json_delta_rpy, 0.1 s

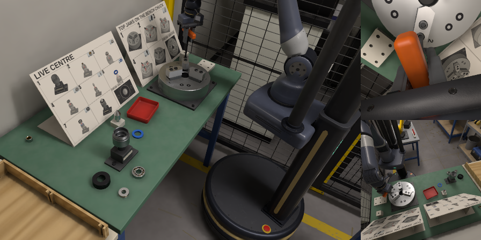R 541 159 218, 0 0 -100, 24 97 1, 20. Base. Camera -291 1123 863, 47 -57 -67, -70 -71 11

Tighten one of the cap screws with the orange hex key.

{"arm": {"position": {"x": -0.3, "y": 0.4, "z": -1.5}, "rotation": {"roll": 0.0, "pitch": 0.0, "yaw": -6.6}, "grip": 0.00}}
